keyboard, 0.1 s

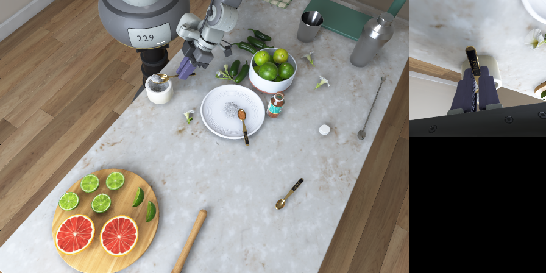R -62 765 638, -51 84 -19, 35 0 -94, 11. Camera 839, 1 88 47, 100 -1 0

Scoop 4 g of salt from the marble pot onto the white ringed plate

> a1 k1 j2 x11
